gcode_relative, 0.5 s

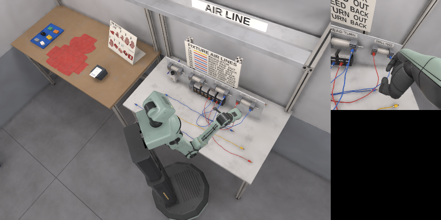R 550 127 255, 0 22 -97, 99 16 3, 12, tips 22 34 129, 23 78 130, 8 53 90, -13 48 80. Base. Camera 40 -617 1925, 4 51 -86, 93 -33 -15

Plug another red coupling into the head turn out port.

G91 G1 X2.6 Y-26.2 Z-9.8 A2.3 B0.0 C-20.3 S11.9
